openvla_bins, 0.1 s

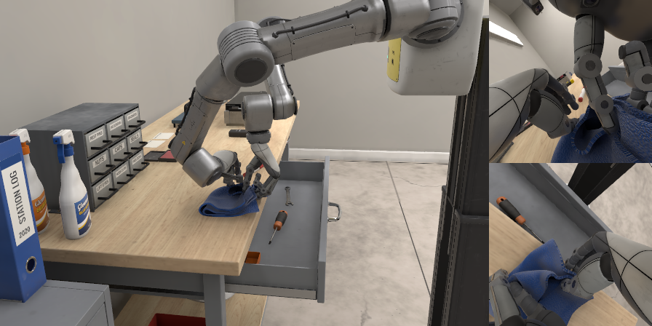R 16 78 1290, -53 80 28, 84 54 4, 8, tips 16 38 135, 26 62 136, 7 62 136, -11 44 70. L -33 51 1371, 16 60 78, -19 80 -57, 15, tips 16 -35 134, 26 -66 136, 7 -66 136, -11 -44 71. Camera 688, -3 -95 -32

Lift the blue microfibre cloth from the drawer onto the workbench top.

131 131 129 131 128 131 11 128 128 128 128 128 128 128 128 128 128 128 128 128 128 128 128 128 128 37 128 128 128 128 128 128 128 128 128 128 128 128
